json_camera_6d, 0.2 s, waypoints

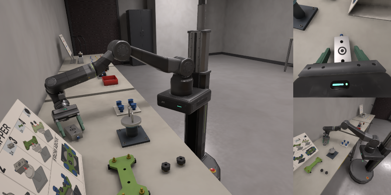R -336 155 887, 49 83 -28, -77 26 -58, 78. Base. Camera 1323, -5 -94 -35
{"arm": {"position": [-0.336, 0.155, 0.887], "rotation": [0.411, -0.503, -0.761, -0.770, 0.255, -0.584], "gripper": 0.078}, "base": [0.000, 0.000, 0.000]}

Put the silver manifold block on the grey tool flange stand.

{"arm": {"position": [-0.337, 0.158, 0.888], "rotation": [0.410, -0.501, -0.762, -0.773, 0.252, -0.582], "gripper": 0.038}, "base": [0.000, 0.000, 0.000]}
